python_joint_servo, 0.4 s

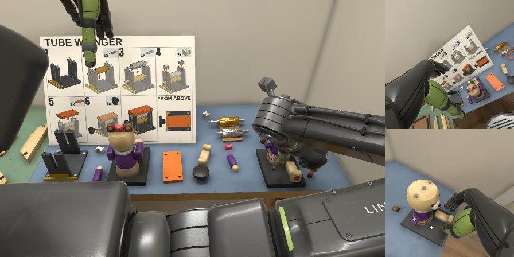R joints 10 111 -17 136 60 -84 139, 355 -460 82, 32 2 -95, 9 -100 1, 33, tips 15 23 124, 24 71 125, 6 71 125, -9 41 66, -21 39 59. L joints 137 7 -78 89 100 -103 85, 355 -63 361, 0 0 -100, -100 0 0, 96, tips 15 12 123, 21 -106 124, 4 -106 125, -13 -107 122, -28 -104 102. Torso joints 283. Camera -109 -205 546, 78 -3 -62, -4 -100 0
right.servo_j([0.179, 1.936, -0.290, 2.367, 1.046, -1.458, 2.434])
right.gripper.move(0.033)
right.move_thumb(0.015, 0.023, 0.124)
right.move_index(0.024, 0.071, 0.125)
right.move_middle(0.006, 0.071, 0.125)
right.move_ring(-0.009, 0.041, 0.066)
right.move_little(-0.021, 0.039, 0.059)
left.servo_j([2.384, 0.114, -1.363, 1.557, 1.739, -1.797, 1.479])
left.gripper.move(0.096)
left.move_thumb(0.015, 0.012, 0.123)
left.move_index(0.021, -0.106, 0.124)
left.move_middle(0.004, -0.106, 0.125)
left.move_ring(-0.013, -0.107, 0.122)
left.move_little(-0.028, -0.104, 0.102)
torso.move(0.283)

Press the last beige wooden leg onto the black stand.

right.servo_j([0.354, 2.021, -0.386, 2.490, 1.092, -1.292, 2.248])
right.gripper.move(0.034)
right.move_thumb(0.015, 0.024, 0.124)
left.servo_j([2.384, 0.113, -1.363, 1.556, 1.738, -1.797, 1.480])
